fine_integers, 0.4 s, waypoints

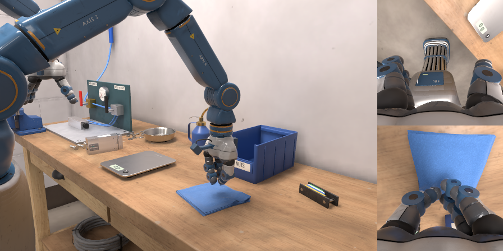R 296 -593 65, 1 0 -100, 86 51 1, 0, tips 0 -9 114, 15 10 118, -16 9 118. L 440 -81 256, 0 0 -100, 0 -100 0, 115, tips 0 72 116, 15 -71 117, -15 -71 117. Camera -481 -541 385, 97 4 -23, 4 -100 0
29616,-59316,6534,15518,27200,74,0,0,-915,11425,1523,988,11814,-1563,931,11829,44031,-8091,25592,31410,13,10,11460,0,7197,11557,1521,-7066,11729,-1519,-7065,11729

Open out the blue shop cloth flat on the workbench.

29626,-59341,6487,15532,27208,83,1122,0,-2157,11615,1529,1618,11702,-1511,1689,11697,44033,-8123,25590,31412,11,11,11460,0,7197,11557,1521,-7066,11729,-1519,-7065,11729
